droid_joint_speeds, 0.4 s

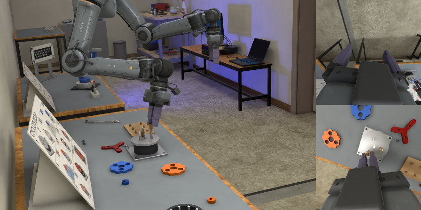R joints -26 19 16 109 39 -102 87, 208 -521 967, -24 -24 -94, -70 71 0, 12. L joints 30 -12 -29 76 15 -108 16, 539 -4 1089, 0 0 -100, 0 -100 0, 94. Torso joints 643. Base. Camera 168 -2047 1488, 4 96 -28, 100 -6 -7

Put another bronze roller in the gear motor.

[0.01, -0.01, 0.00, -0.02, 0.00, 0.02, -0.01, 1.00, 0.00, 0.00, 0.00, 0.00, 0.00, 0.00, 0.00, 0.00, 0.000, 0.000, 0.000, 0.000]
